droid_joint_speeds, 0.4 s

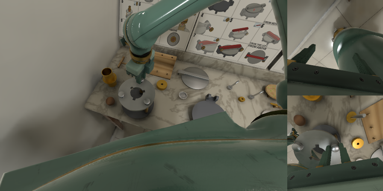R joints 115 23 -118 116 117 -75 67, 391 -75 966, 1 2 -100, 66 -75 -1, 24. L joints -14 14 -27 63 15 -45 39, 118 235 468, 0 0 -100, 0 -100 0, 110. Torso joints 336. Base. Head -15 64. Camera 127 -16 1351, 42 -11 -90, -26 -97 0

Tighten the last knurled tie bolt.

[0.19, -0.11, -0.21, -0.01, 0.07, 0.26, 1.34, 0.85, 0.00, 0.00, 0.00, 0.00, 0.00, 0.00, 0.00, 0.00, 0.000, 0.000, 0.000, 0.000, 0.00, 0.00]
